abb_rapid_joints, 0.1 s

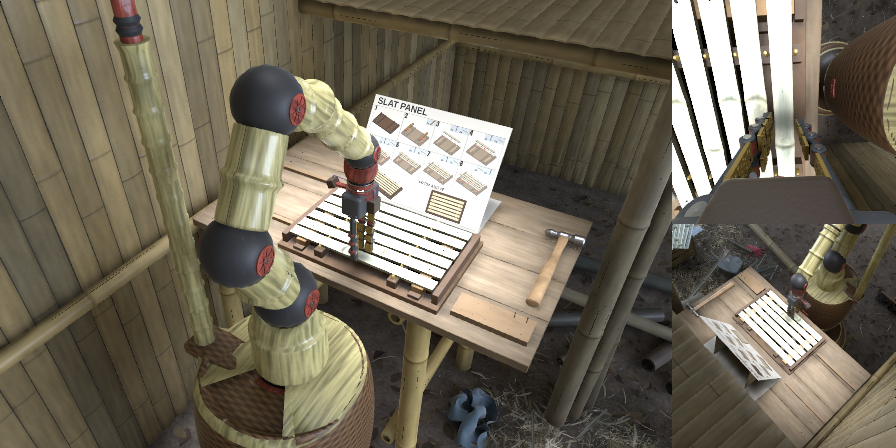R joints -6 -31 52 111 0 48 96, 368 34 852, -1 0 -100, -100 1 1, 37. Torso joints 63. Base. Camera -522 -485 1713, 66 44 -61, 54 -84 -2
MoveAbsJ [-5.6,-30.8,52.5,110.7,-0.1,47.9,96.3], vmax, fine, tool0;
g_MoveTo 37.3;
Set_torso [62.5];
Set_base [0.0,0.0,0.0];

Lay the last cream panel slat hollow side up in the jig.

MoveAbsJ [-2.2,-31.6,50.8,110.6,0.3,49.9,88.7], vmax, fine, tool0;
g_MoveTo 11.3;
Set_base [-0.1,0.0,0.0];
